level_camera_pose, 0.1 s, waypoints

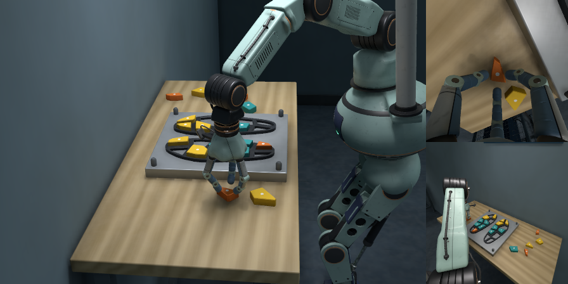R 10 743 1159, 0 100 1, 96 0 27, 35, tips 0 -25 147, 22 13 146, -22 13 147. Base. Camera 784, -2 47 88, 100 4 0
R503686540500600501596500527035t500500500i500500500m500500500 B500500500

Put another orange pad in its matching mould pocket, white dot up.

R503686540500600500596500526034i500500501m501499500 B500501500
